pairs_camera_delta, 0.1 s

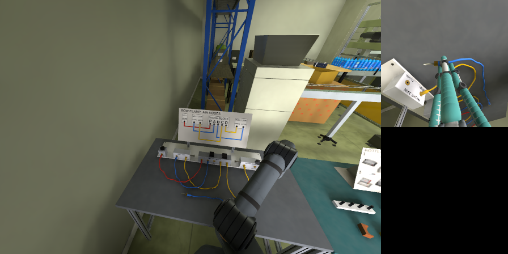R 484 377 832, 0 82 58, 11 57 -81, 18. Base. Camera 859, 0 -81 -58

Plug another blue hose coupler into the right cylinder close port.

position x=-7 y=-14 z=+22 rotation rx=+0.5 ry=-12.6 rz=-9.0 grip=-7 | base forward=+0 left=+0 turn_left=+0.0
